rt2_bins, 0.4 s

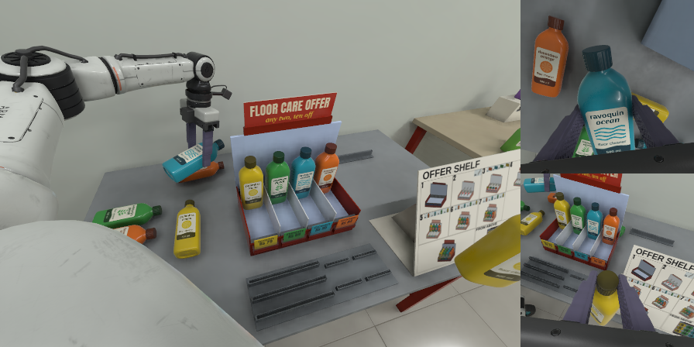R 507 -187 386, 32 67 -67, 90 -44 -1, 32. L 444 513 195, -22 4 -98, -14 -99 -1, 70. Base. Head 36 42. Camera 139 49 591, 60 44 -67, 59 -81 0

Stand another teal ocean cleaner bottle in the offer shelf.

0 128 128 128 128 128 128 254 120 119 136 126 120 187 135 128 128 128 128 128
